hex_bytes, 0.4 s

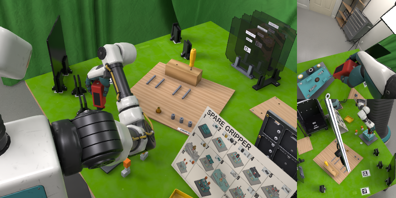R -170 816 971, 0 100 0, -95 0 33, 36, tips 14 22 124, 21 72 126, 4 74 126, -12 62 121, -28 67 109. Base. Camera 1088, 2 66 75, 100 -3 0

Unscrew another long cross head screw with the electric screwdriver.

80E7FD829800800800C8C800800800800800800800800800800800800800800800800800800
